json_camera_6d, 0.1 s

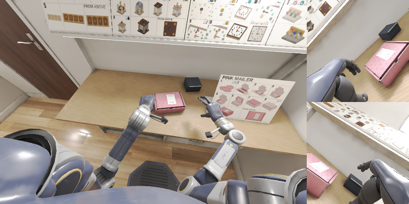R 303 32 659, -17 -15 97, -17 -97 -18, 96, tips 15 -12 123, 23 105 125, 6 106 126, -10 40 66, -21 39 60. L -17 27 639, 0 28 96, -22 94 -27, 58, tips 15 -10 124, 24 -82 125, 6 -84 125, -10 -40 66, -22 -39 60. Base. Camera 1471, 0 -59 -81
{"right": {"position": [0.303, 0.032, 0.659], "rotation": [-0.970, 0.194, -0.144, -0.167, -0.969, -0.181], "gripper": 0.096, "thumb": [0.015, -0.012, 0.123], "index": [0.023, 0.105, 0.125], "middle": [0.006, 0.106, 0.126], "ring": [-0.010, 0.040, 0.066], "little": [-0.021, 0.039, 0.060]}, "left": {"position": [-0.017, 0.027, 0.639], "rotation": [0.976, 0.206, -0.064, -0.216, 0.939, -0.268], "gripper": 0.058, "thumb": [0.015, -0.010, 0.124], "index": [0.024, -0.082, 0.125], "middle": [0.006, -0.084, 0.125], "ring": [-0.010, -0.040, 0.066], "little": [-0.022, -0.039, 0.060]}, "base": [0.000, 0.000, 0.000]}

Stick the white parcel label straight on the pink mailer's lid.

{"right": {"position": [0.303, 0.032, 0.659], "rotation": [-0.971, 0.193, -0.144, -0.166, -0.970, -0.180], "gripper": 0.096, "thumb": [0.015, -0.012, 0.123], "index": [0.024, 0.106, 0.124], "middle": [0.006, 0.106, 0.126], "ring": [-0.010, 0.040, 0.066], "little": [-0.021, 0.039, 0.060]}, "left": {"position": [-0.053, 0.039, 0.615], "rotation": [0.999, 0.011, 0.044, -0.002, 0.978, -0.209], "gripper": 0.089, "thumb": [0.015, 0.008, 0.124], "index": [0.024, -0.101, 0.125], "middle": [0.006, -0.102, 0.125], "ring": [-0.010, -0.040, 0.066], "little": [-0.021, -0.039, 0.060]}, "base": [0.000, 0.000, 0.000]}
